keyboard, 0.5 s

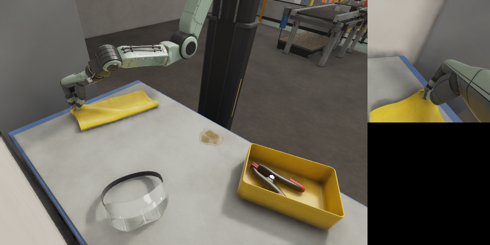R -410 484 667, -20 98 -9, -95 -17 27, 0, tips 20 44 150, 22 64 151, 8 54 76, -13 51 67. Camera 525, 3 64 77, 100 -5 0

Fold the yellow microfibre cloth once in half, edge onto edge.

> z17 thumb -2 -30 6 index -6 37 7 middle 0 -1 12 ring 0 -2 12
